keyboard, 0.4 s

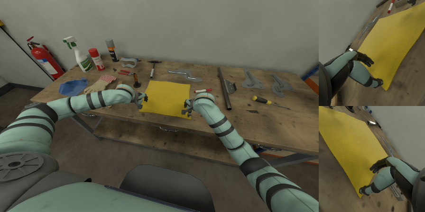R 160 510 376, 0 100 0, -7 0 100, 55, tips 13 4 105, 17 71 105, 4 71 105. L -106 508 428, 1 100 4, -44 4 -90, 50, tips 13 -10 105, 18 -72 105, 4 -73 105. Base. Head 12 48. Camera 702, -1 78 63, 100 1 0

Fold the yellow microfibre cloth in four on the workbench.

R> d2 f7 s1 e1 x4 thumb 0 3 0 index 0 1 0 L> d3 f7 s1 k2 e1 j1 x1 thumb 0 2 0 middle 0 2 0
